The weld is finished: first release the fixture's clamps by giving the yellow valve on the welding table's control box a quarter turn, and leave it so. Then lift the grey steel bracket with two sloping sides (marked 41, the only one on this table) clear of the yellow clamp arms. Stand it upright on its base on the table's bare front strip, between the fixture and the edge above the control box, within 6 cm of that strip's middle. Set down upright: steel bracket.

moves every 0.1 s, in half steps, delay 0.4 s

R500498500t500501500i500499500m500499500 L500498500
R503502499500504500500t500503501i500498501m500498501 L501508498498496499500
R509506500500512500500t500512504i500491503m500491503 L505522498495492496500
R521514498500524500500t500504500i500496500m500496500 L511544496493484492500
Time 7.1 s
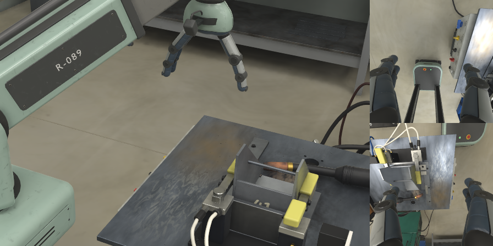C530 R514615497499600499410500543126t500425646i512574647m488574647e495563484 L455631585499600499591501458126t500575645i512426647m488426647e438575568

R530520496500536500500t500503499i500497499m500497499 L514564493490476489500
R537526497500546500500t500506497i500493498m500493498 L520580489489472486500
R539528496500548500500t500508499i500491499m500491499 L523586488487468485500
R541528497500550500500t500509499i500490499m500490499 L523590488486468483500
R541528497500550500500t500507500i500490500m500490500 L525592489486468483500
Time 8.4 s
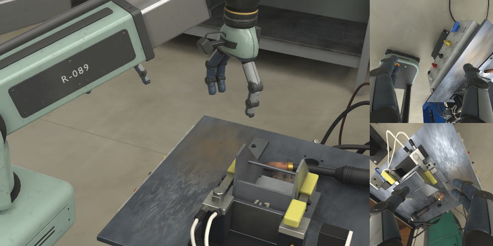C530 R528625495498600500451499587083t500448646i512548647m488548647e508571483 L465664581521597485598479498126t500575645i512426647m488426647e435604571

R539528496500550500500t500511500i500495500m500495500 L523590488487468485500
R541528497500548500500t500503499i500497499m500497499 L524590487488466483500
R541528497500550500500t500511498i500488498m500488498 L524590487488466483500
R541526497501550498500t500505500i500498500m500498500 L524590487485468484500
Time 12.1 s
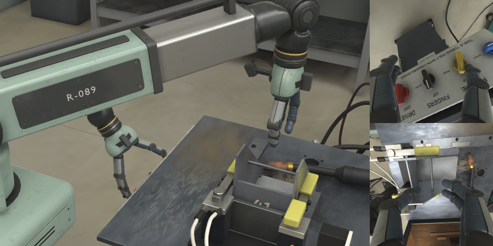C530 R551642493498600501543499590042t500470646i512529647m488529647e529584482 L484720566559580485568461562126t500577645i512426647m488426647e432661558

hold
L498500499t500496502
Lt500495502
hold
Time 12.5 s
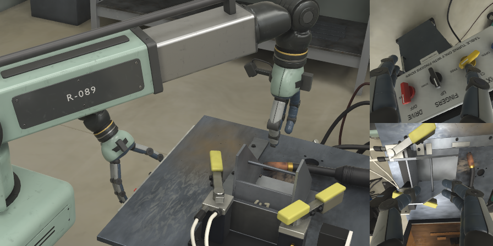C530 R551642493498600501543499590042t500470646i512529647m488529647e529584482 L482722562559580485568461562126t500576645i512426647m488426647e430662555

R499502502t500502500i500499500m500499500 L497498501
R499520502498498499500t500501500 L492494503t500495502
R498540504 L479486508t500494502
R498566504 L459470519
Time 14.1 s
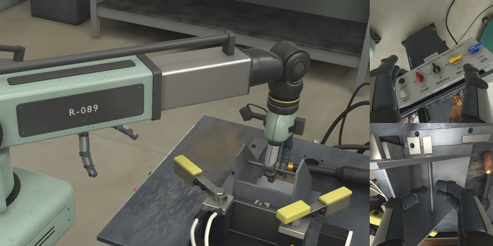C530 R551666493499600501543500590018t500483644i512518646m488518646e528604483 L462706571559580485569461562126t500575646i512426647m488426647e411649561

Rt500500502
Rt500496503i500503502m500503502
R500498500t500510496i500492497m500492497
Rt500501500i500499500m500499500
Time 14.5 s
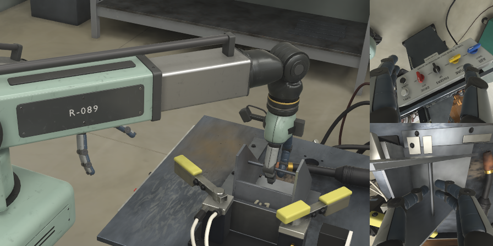C530 R551667493499600501543500590008t500488643i512513645m488513645e528604483 L461706572558580485569461562126t500575646i512426647m488426647e410648561

Rt500506497i500495498m500495498
Rt500499503i500499502m500499502
hold
Rt500500503i500499502m500499502
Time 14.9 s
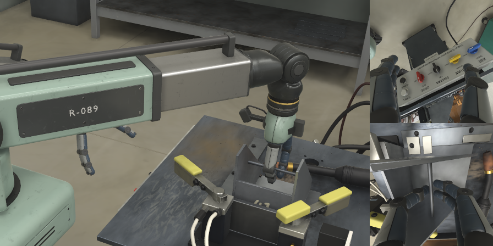C530 R551667493499600501543500590000t500493643i512509645m488509645e528605483 L461706572558580485569461562126t500575646i512426647m488426647e410648561

Rt500501500i500499500m500499500
Rt500514493i500489495m500489495
Rt500525484i500479489m500479489
Rt500529479i500476486m500476486
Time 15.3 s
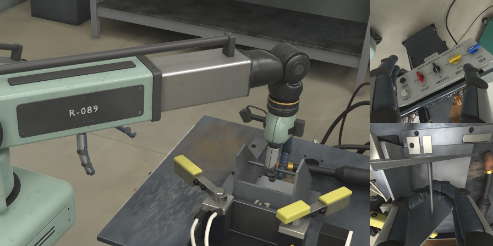C530 R551667493499600501543500590000t500493645i512507646m488507646e528604483 L461706571558580485569461562126t500575646i512426647m488426647e410648561

hold
Rt500526482i500480488m500480488
Rt500525482
R498490504
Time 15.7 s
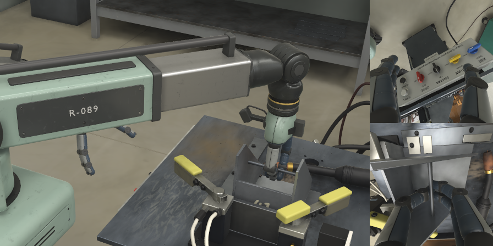C530 R551667493499600501543500590000t500498643i512502645m488502645e528604483 L461706571558580485569461562126t500575646i512426647m488426647e410648561

R498480504
R500466504
R500454504
R503442508
R503428512t500526481i500479487m500479487
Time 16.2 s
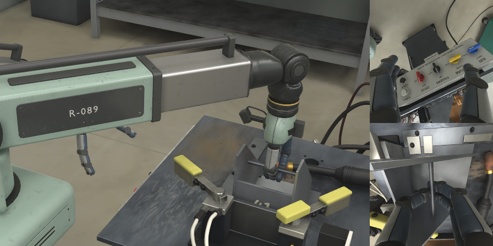C530 R551667493499600501543500590000t500500642i512500644m488500644e528605482 L461706571558580485569461562126t500575646i512426647m488426647e410648561

R501418518 L496496500
R497398527
R487408538
R476422548
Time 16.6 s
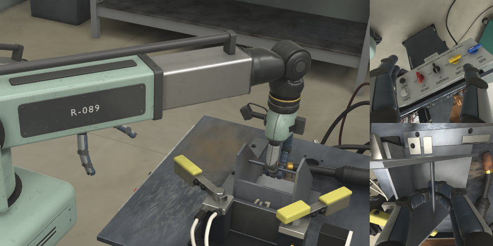C530 R552664494499600500543500590000t500499643i512502645m488502645e529601483 L461706572558580485569461562126t500575646i512426647m488426647e410648561

R461446557
R449462565
R438470569
R429476569
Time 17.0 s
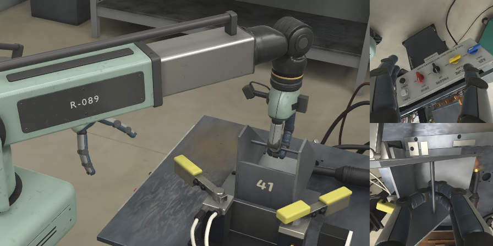C530 R552653499499600500543500590000t500500643i512502645m488502645e528592488 L461706572558580485569461562126t500575646i512426647m488426647e410648561

R422480566
R415482562
R410490558
R406498552
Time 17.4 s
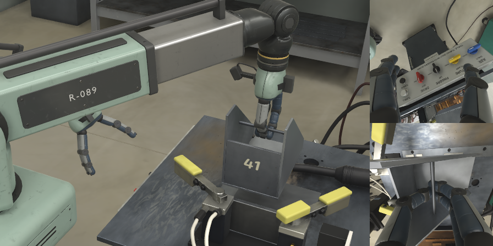C530 R545650508499600500543500590000t500499643i512502645m488502645e523590495 L461706572558580485569461562126t500575646i512426647m488426647e410648561

R409508545
R415516538
R422518532
R431518526
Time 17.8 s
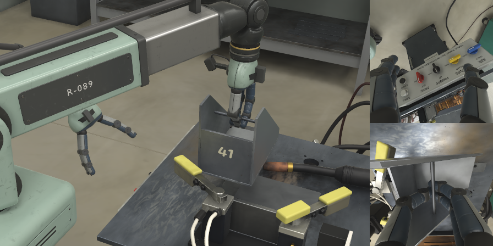C530 R532651519499600500543500590000t500500643i512502645m488502645e512591503 L461706572558580485569461562126t500575646i512426647m488426647e410648561

R444514521
R460506515
R476496509
hold
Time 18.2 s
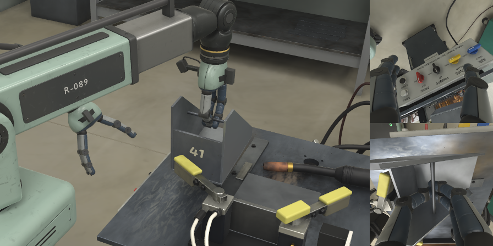C530 R517658527499600500543500591000t500500643i512502645m488502645e497598510 L461706572558580485569461562126t500575646i512426647m488426647e410648561

hold
hold
R496478498
R496486498
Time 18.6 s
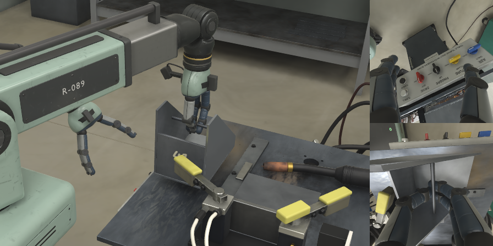C530 R511662529499600500543500590000t500500643i512502645m488502645e494601511 L461706572558580485569461562126t500575646i512426647m488426647e410648561

R496496498
R496502498
R496504498
R496504498
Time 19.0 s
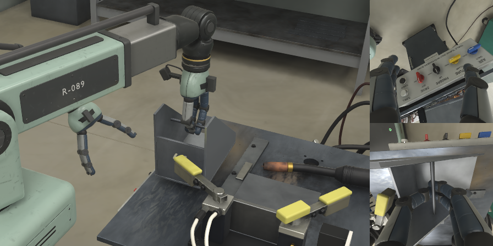C530 R511663530499600500543500590000t500500643i512502645m488502645e493601511 L461706572558580485569461562126t500575646i512426647m488426647e410648561

R496504498
R496504498
R497506497t500526481
R497502497
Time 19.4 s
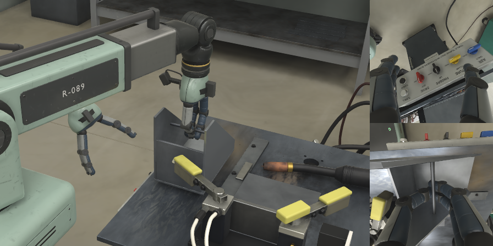C530 R511666530499600500543500590000t500500643i512502645m488502645e493604511 L461706572558580485569461562126t500575646i512426647m488426647e410648561

hold
hold
hold
hold
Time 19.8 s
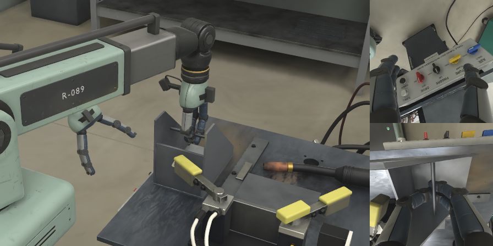C530 R511669530499600501543500590000t500501643i512502645m488502645e493606511 L461706572558580485569461562126t500575646i512426647m488426647e410648561

R496514498t500510494i500490496m500490496
R496512498t500495503i500503502m500503502
R498504499t500482503i500515502m500515502
R500488500t500475502i500525501m500525501
R500468500t500474502
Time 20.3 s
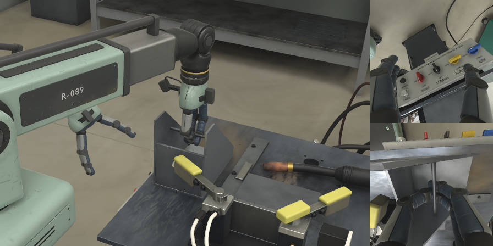C530 R511670530499600501543500590000t500502642i512501645m488501645e493607511 L461706572558580485569461562126t500575646i512426647m488426647e410648561

R500444500i500515500m500515500
R500410500t500493500
R499382502
R499364502
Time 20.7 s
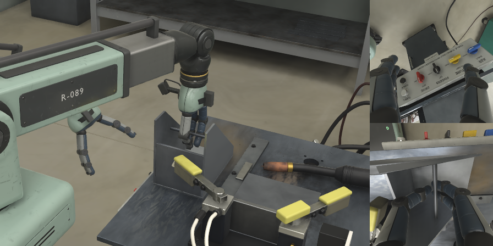C530 R510671529499600501543500590019t500482645i512518647m488518647e493607511 L461706572558580485569461562126t500575646i512426647m488426647e410648561

R497360501
R498374499
R498396499
R500434500
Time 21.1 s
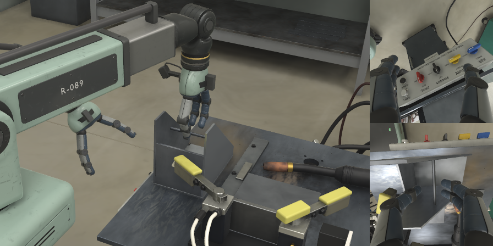C530 R510656530500600501543499590039t500471646i512528647m488528647e493594511 L461706572558580485569461562126t500575646i512426647m488426647e410648561

R500466500 L500498500
R500488500
hold
hold
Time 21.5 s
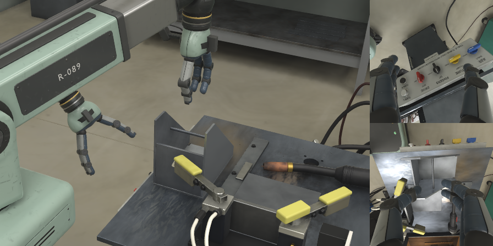C530 R510638530500600501543499590040t500471646i512528647m488528647e493581511 L461706572558580485569461562126t500575646i512426647m488426647e410648561

hold
hold
hold
hold
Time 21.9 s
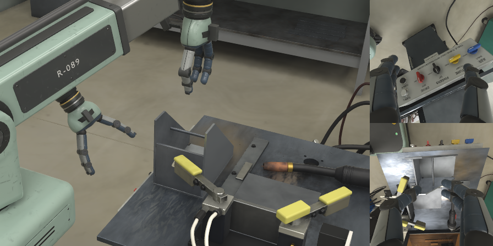C530 R510634530499600501543500590040t500471646i512528647m488528647e493578512 L461706572558580485569461562126t500575646i512426647m488426647e410648561

hold
hold
hold
hold
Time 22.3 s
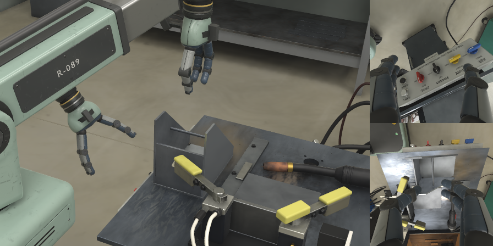C530 R510634530499600501543500590040t500471646i512528647m488528647e494578512 L461706572558580485569461562126t500575646i512426647m488426647e410648561

hold
hold
hold
hold
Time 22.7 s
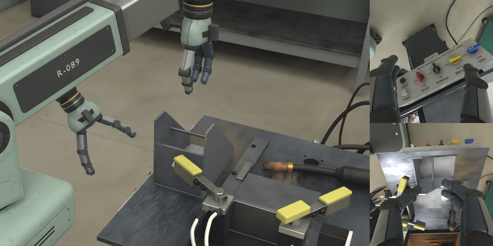C530 R510634530499600501543500590040t500471646i512528647m488528647e494578512 L461706572558580485569461562126t500575646i512426647m488426647e410648561

done
